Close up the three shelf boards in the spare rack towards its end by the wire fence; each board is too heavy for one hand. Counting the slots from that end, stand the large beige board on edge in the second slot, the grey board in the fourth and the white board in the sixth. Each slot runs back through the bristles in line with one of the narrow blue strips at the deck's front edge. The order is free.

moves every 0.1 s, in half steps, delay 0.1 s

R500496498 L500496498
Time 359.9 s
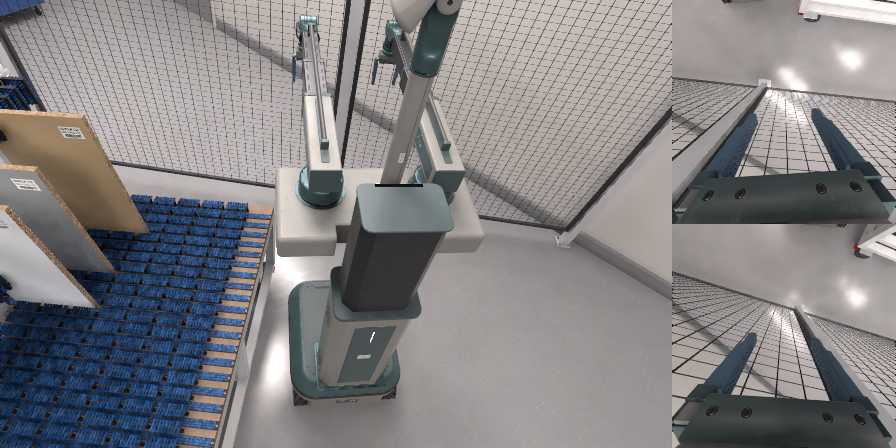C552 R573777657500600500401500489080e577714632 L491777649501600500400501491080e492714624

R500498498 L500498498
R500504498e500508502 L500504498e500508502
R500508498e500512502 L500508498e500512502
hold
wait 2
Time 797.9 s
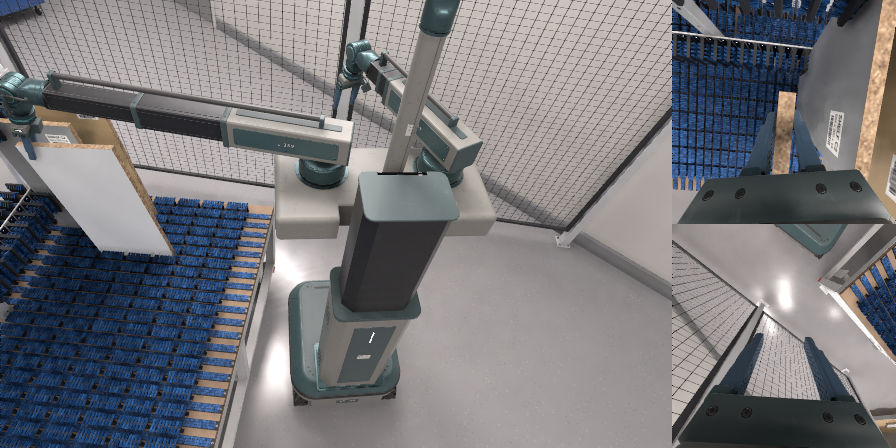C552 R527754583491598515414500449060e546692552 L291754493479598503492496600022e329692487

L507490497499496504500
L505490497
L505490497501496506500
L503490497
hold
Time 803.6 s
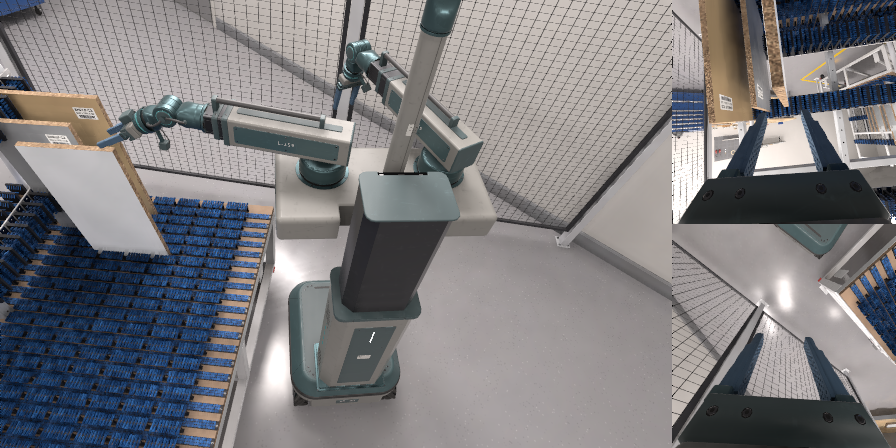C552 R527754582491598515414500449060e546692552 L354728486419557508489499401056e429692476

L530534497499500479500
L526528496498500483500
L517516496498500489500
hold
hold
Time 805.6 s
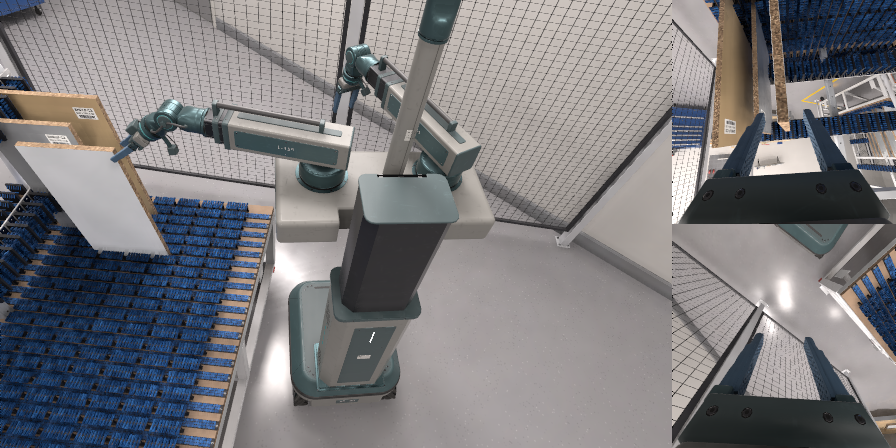C552 R527759583491598515414500449060e546698552 L359740485426567508490500401056e429698476

R502550499e500546502 L502550499e496546499
R502558499e497546505 L502556499e492546500
R502556500e497546503 L502554499e494546501
R502556500e500546502 L502552500e496546499
R502558499e500546502 L502550500e498546500
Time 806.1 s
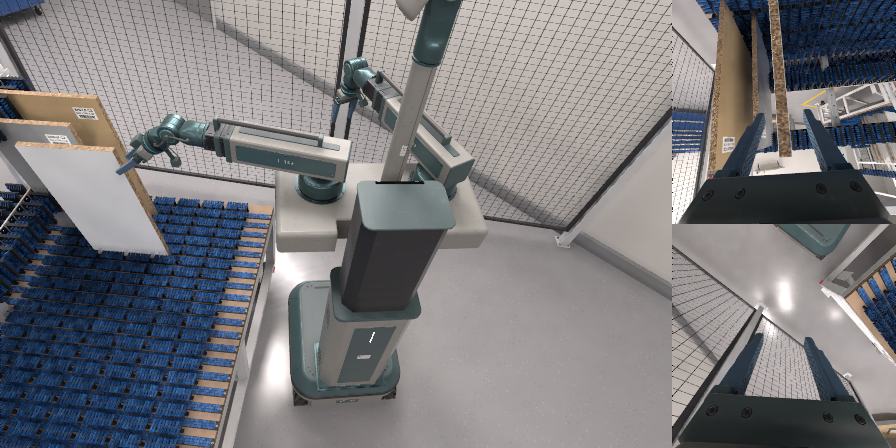C552 R527772583492599514414500449060e545710552 L359753485428569507490500401056e428710476

R500556498e500546502 L502550500e498546500
R500556498e500546500 L502548499e498546500
R502556500e500546500 L502548499e498546500
R502556500e500546502 L502548499e498546500
R502556499e500546502 L500550500e498546500
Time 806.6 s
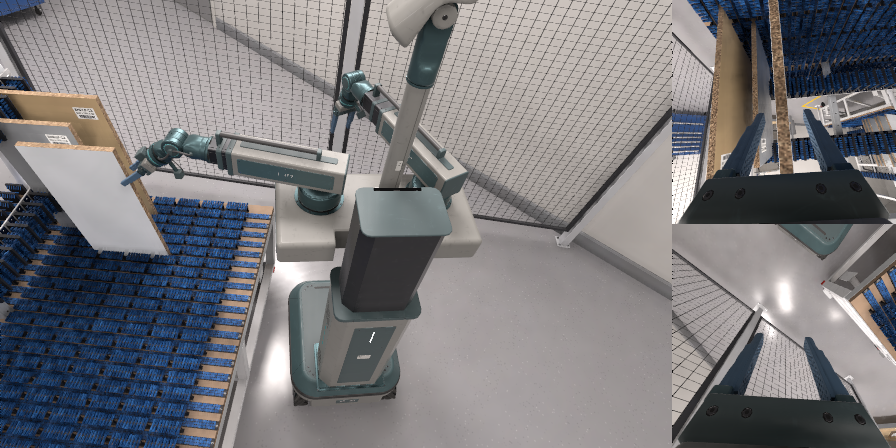C552 R527784583492599514414500449060e545722553 L359766485427568507490500401056e429722476

R502556499e500546500 L500550500e498546500
R502556499e500546500 L502550499e498546500
R502556500e500546502 L502550499e500546500
R502556500e500546502 L502548499e498546500
R500556500e500546502 L502548500e500546500
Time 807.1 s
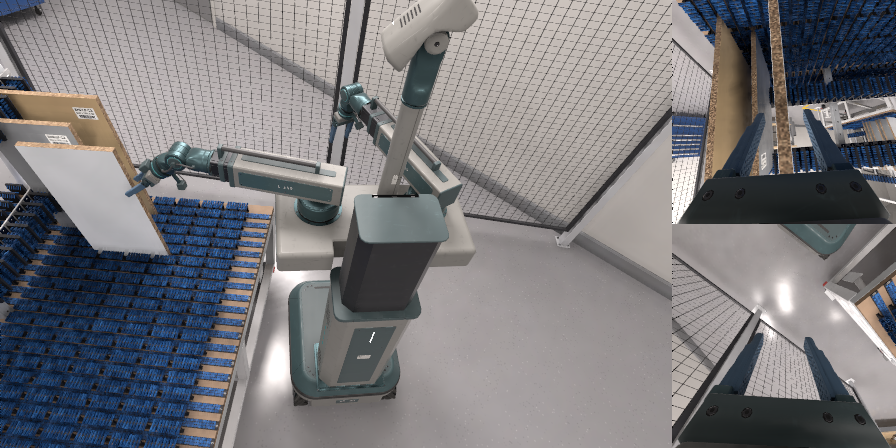C552 R527797583492599514414500449060e545735553 L359778485428568507490500401056e428735476

R500556498e500546502 L502550500e498546500
R502556499e500546500 L502550500e498546500
R502556499e500546500 L502550499e498546500
R502556500e500546502 L502548499e500546500
R502556500e500546502 L502550499e498546500
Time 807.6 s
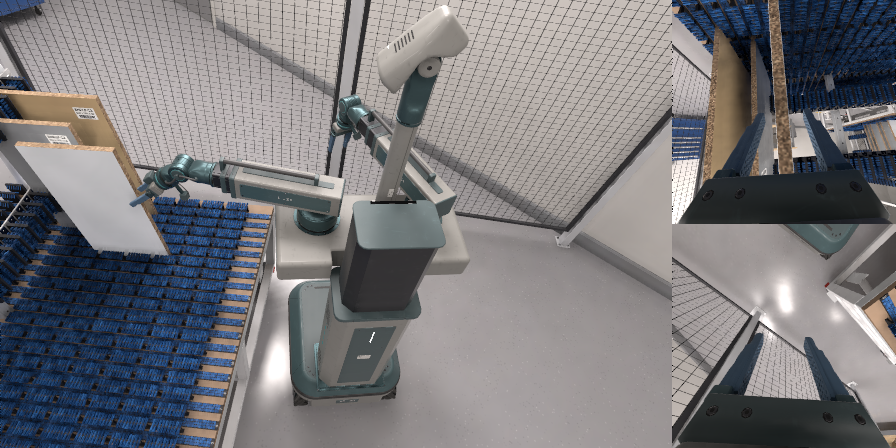C552 R527809582492599514414500449060e545748552 L359791485427568507490500401056e429748476

R502556499e500546500 L502550500e498546500
R500556498e500546500 L502548500e498546500
R500554498e500546500 L500548498e498546500
R502550500e500546500 L500544498e500546498
R502542500e503544497 L502536500e504544499
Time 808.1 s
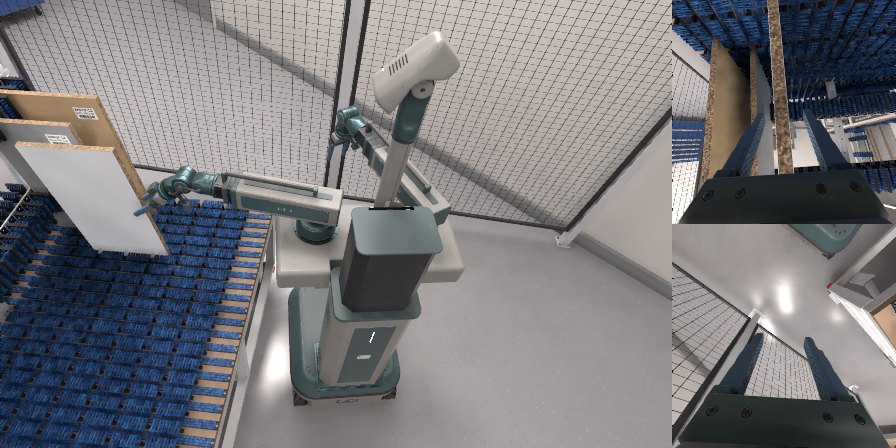C552 R527822582492599515414500449060e545760552 L359803485427568508490500401056e429760476

R502530500e502532499 L502526500e504532499
R502516499e500518500 L502514499e500518498
L502504499
hold
R500498500
hold
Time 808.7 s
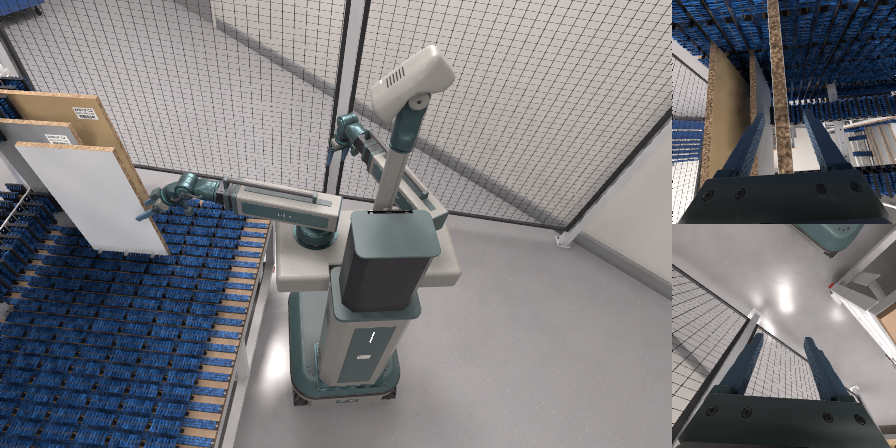C552 R527826582491598515414500449060e546765552 L359807485426567508490500401056e429765476

hold
L494498501500500500488
L485500503500500500480
L481500504500500498500
L481500504
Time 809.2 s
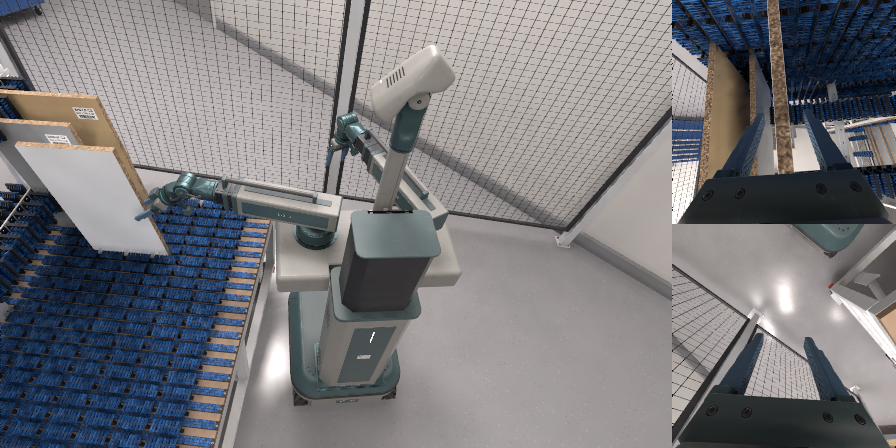C552 R527827582491598515414500449060e545765552 L357807486427568508490500401056e426765477

L487498501
hold
hold
L502498499500500500464
hold
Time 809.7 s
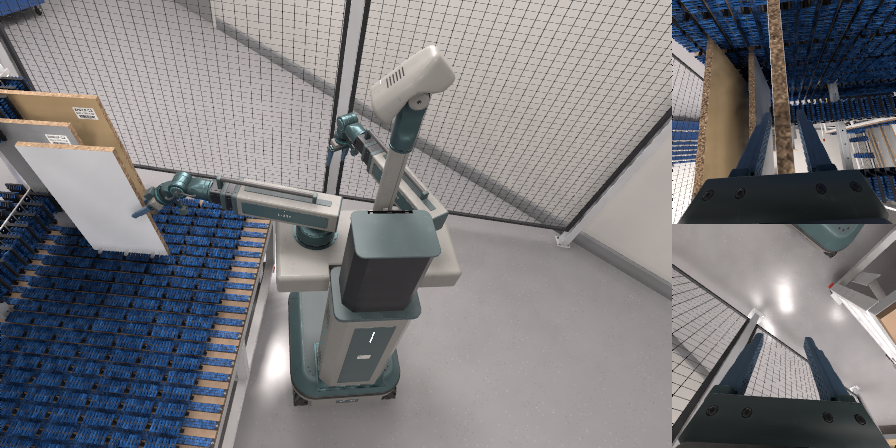C552 R527827582491598515414500449060e545765552 L354808486427568508490500401029e424765477

L502496500
hold
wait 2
L498496500
L494498499
L487498501
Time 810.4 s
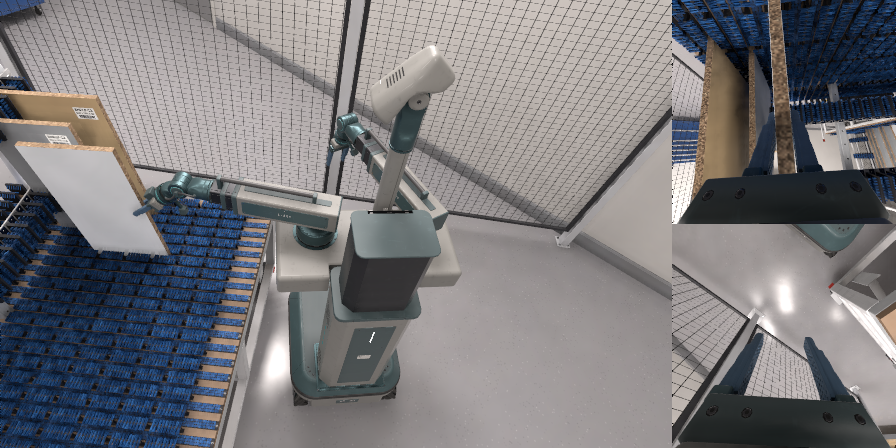C552 R527827582491598515414500449060e546765552 L354808486427568508490500401019e424765477

L483500502499500498500
L479500501
L475500500
L469502501501500496500
L467502503499500496500
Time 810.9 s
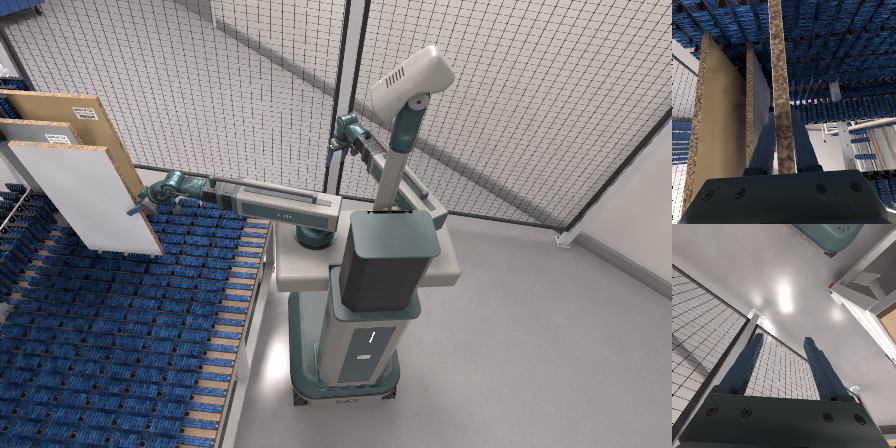C552 R527827582491598515414500449060e546765552 L347808487428569508490500401019e417765478

L462504504499500496500
L464504504499500496500
L467502503499500496500
L473502502
L479500501499500498500
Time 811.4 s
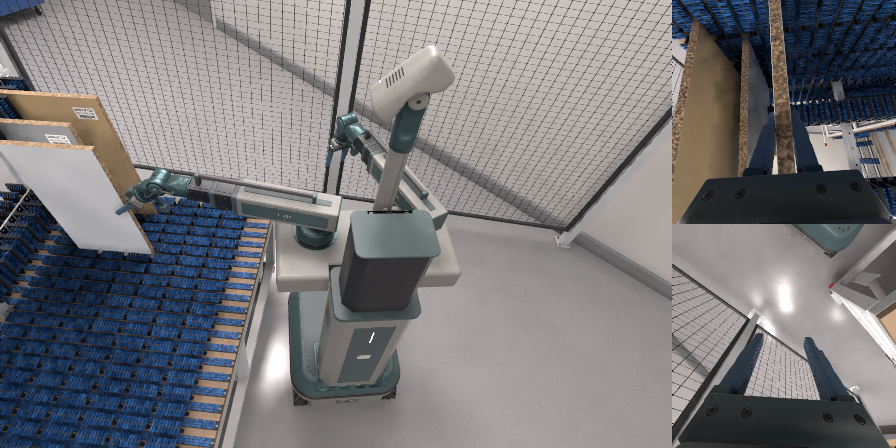C552 R527827583491598515414500449060e546765552 L338810488430571508489500401019e406765479

L485500501
L494500501
hold
L502498499
hold
L500498498
L498498500499500498500
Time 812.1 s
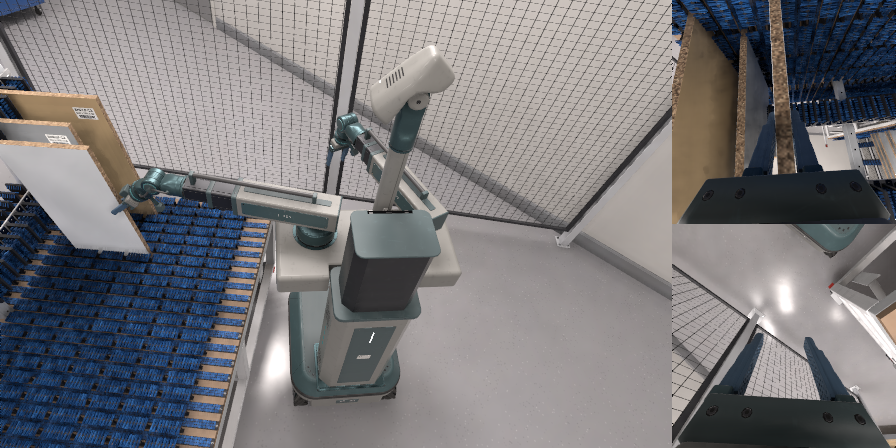C552 R527827583491598515414500449060e546765552 L335810488430571508489500401019e403765479

L494500499
L488500499
L482500500
L477502501499500498500
L475502502499500496500
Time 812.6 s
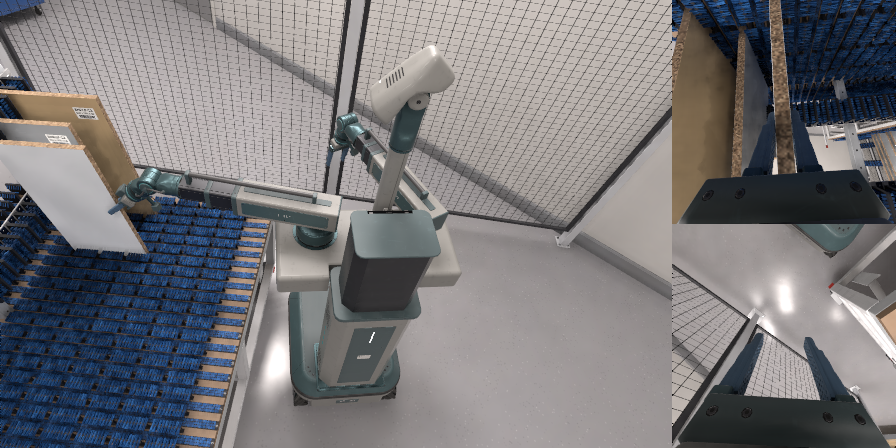C552 R527827583491598515414500449060e546765552 L331810488431572508489500401019e399765480

L475502502
L475502502
L479502501499500498500
L485500501
L494500499
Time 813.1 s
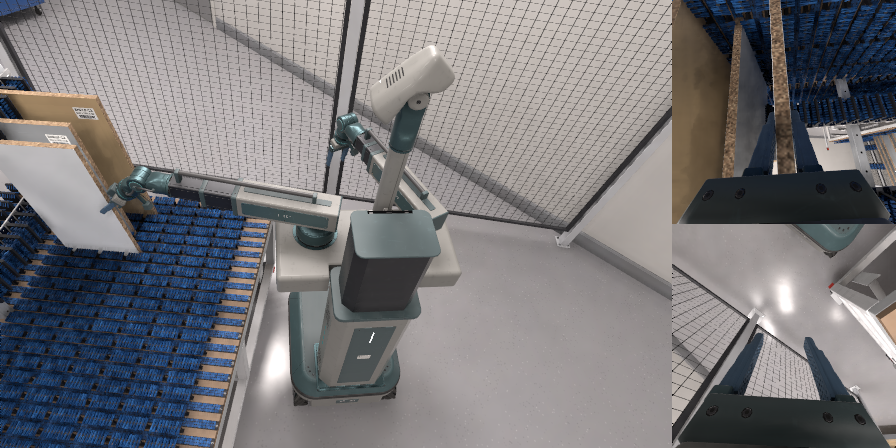C552 R527827582491598515414500449060e546765552 L325811489433573508489500401019e392765481

hold
hold
hold
L496500499499500498500
L492500500
L483500502
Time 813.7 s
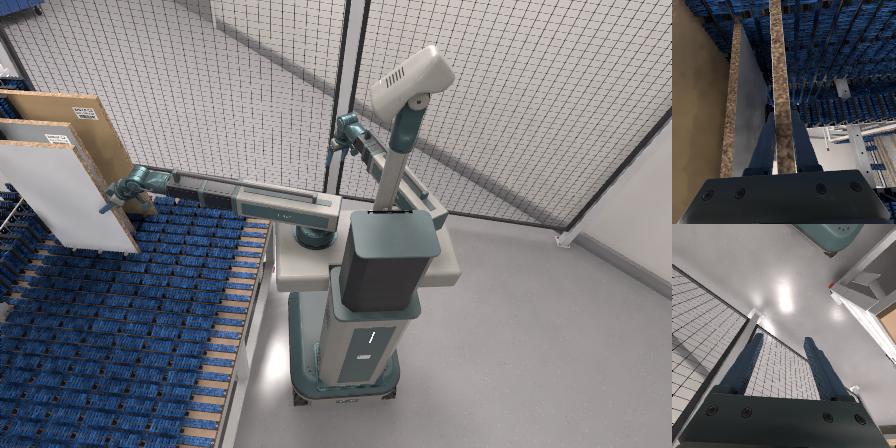C552 R527827582491598515414500449060e546765552 L324811489433574508489500401019e390765481

L481502502499498498500
L473502502499498496500
L471502501499500496500
L469502501499500496500
L473502502499500496500
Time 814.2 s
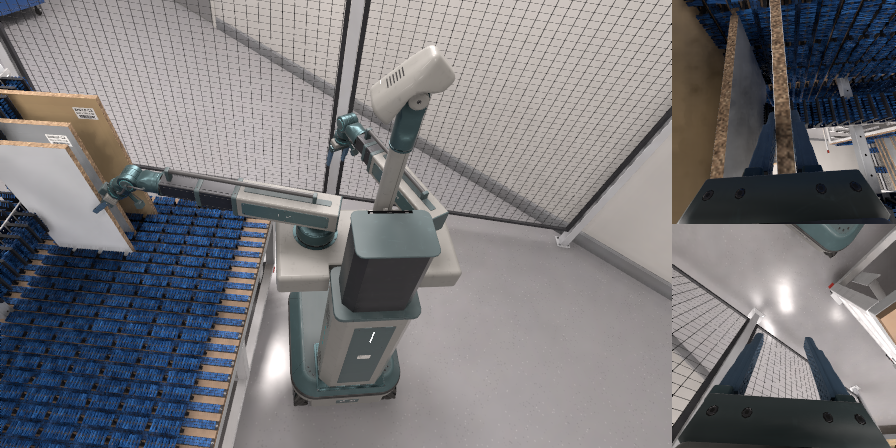C552 R527827582491598515414500449060e545765552 L317812490434575507489500401019e382765481

L475502502
L477502503499500496500
L481502502
L485502501
L490500500499500498500
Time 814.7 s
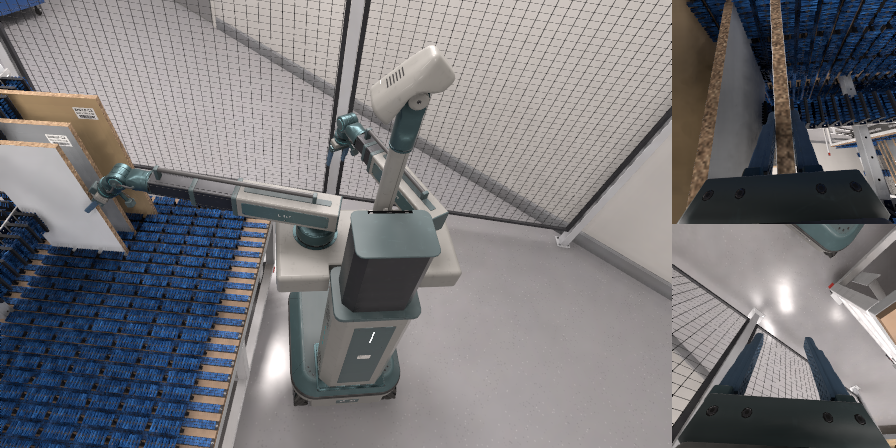C552 R527827582491598515414500449060e546765552 L311813491436576507489500401019e375765482

L492500500
L494500499499500498500
L496500499
L496500499
hold
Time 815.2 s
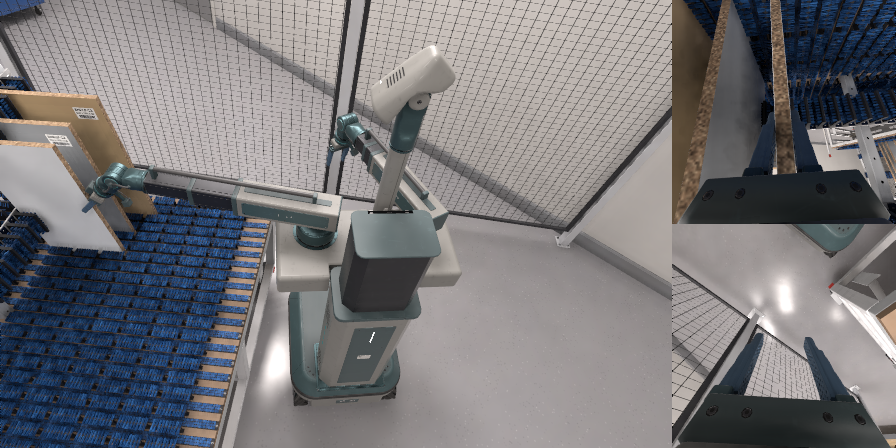C552 R527827582491598515414500449060e546765552 L309813491437577507489501401019e373765482

hold
L500498500500500500500
hold
hold
hold
L500498500500500500537
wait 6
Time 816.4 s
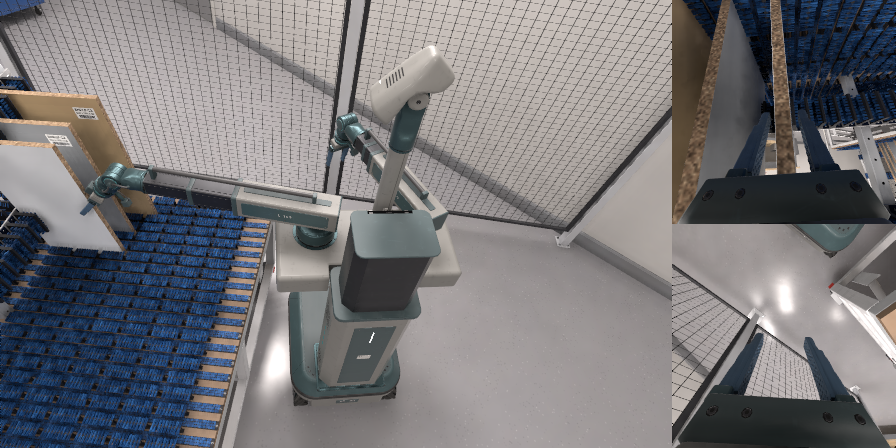C552 R527827582491598515414500449060e545765552 L309814491437577507489500401054e373765483

hold
L506496499
L515496497
L528496496
L542496495498500500500
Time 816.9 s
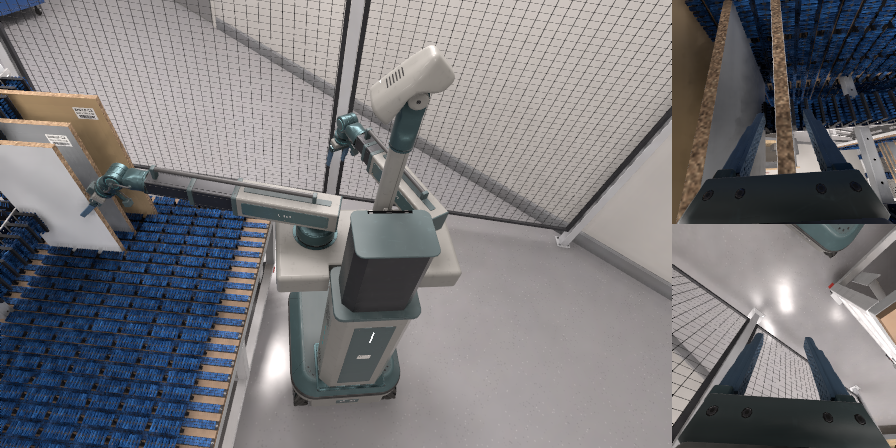C552 R527827583491598515414500449060e546765552 L312814491437577507489500401056e376765482

L559496493498500500514
L574496492
L584496491
L594496491
L599496490
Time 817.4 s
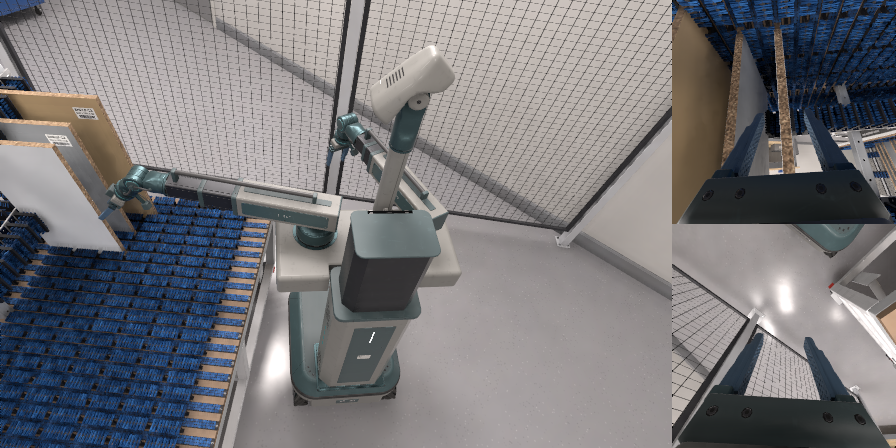C552 R527827582491598515414500449060e546765552 L331813489437577507489500401070e395765480

L597498490
L586498491
L567498493
L546498496
L521498497
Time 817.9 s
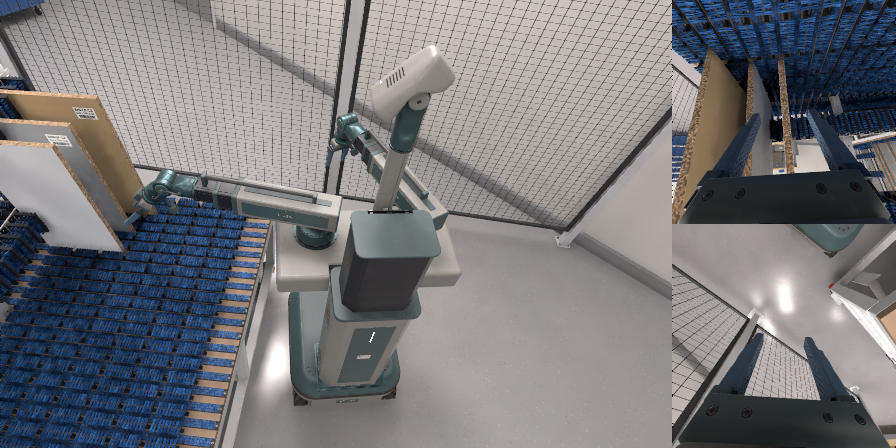C552 R527827582491598515414500449060e545765552 L350813487437577506489500401070e414765478

L506498499
hold
hold
hold
hold
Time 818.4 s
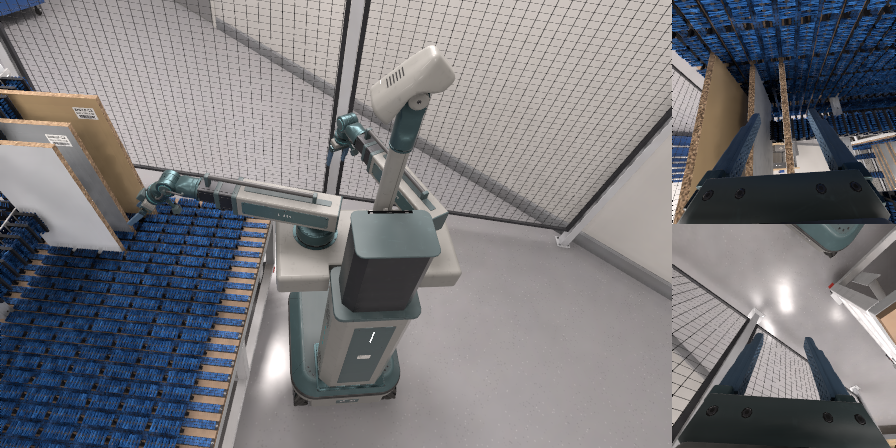C552 R527827582491598515414500449060e545765552 L351814487437577506489500401070e415765478

hold
hold
hold
hold
hold
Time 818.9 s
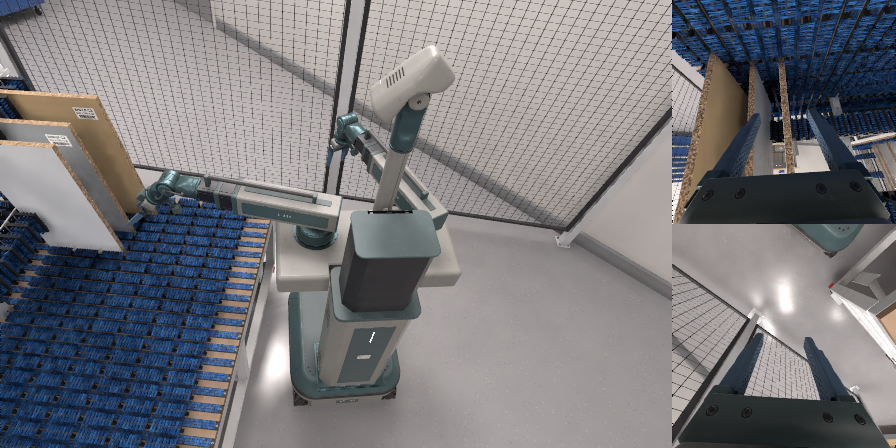C552 R527827582491598515414500449060e545765552 L351814487437577506489500401070e415765478

done
